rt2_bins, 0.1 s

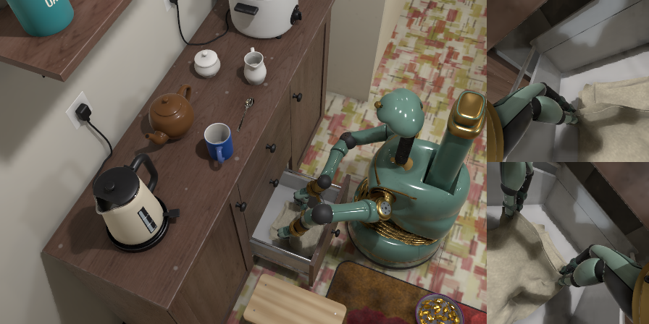R 376 129 182, -9 4 -99, 98 17 -8, 0, tips 11 33 106, 19 40 105, 3 43 106. L 380 283 181, -5 -21 -98, -85 -51 15, 0, tips 12 -32 106, 18 -41 105, 4 -40 106. Camera 16 1059 2068, 30 -46 -84, -90 -42 -10

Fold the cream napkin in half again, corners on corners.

0 133 128 123 127 124 130 255 128 128 128 128 128 128 128 128 128 133 128 123 131 128 133 254 128 128 128 128 128 128 128 128 128
